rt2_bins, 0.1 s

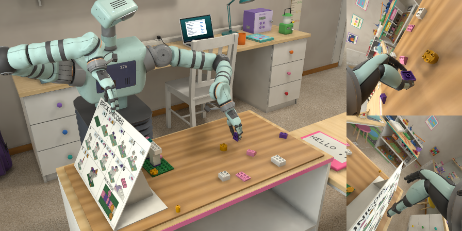R 515 -152 331, 3 0 -100, 100 0 3, 81, tips 13 -10 103, 18 89 104, 3 89 105. L 517 373 53, 0 20 -98, -100 0 0, 16, tips 13 -20 105, 13 -60 105, 5 -37 56. Base. Camera 1528 -441 797, -80 41 -45, 47 88 -4

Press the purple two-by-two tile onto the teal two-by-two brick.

0 128 128 128 128 128 128 0 128 128 128 128 128 128 128 128 128 128 129 127 141 127 128 251 128 128 128 128 128 128 128 128 128 128 128 128
